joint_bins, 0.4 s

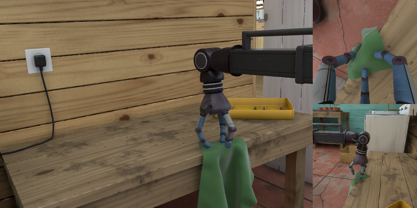R joints -49 166 166 1 -98 4, 532 559 438, -10 -9 -99, 70 70 -14, 52, tips 0 -34 147, 30 17 147, -29 17 147. Torso joints 201. Camera -368 528 762, 95 23 -22, 22 -97 -6

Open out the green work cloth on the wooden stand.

128 138 138 127 129 129 97 128 128 128 128 128 128 128 128 128 128
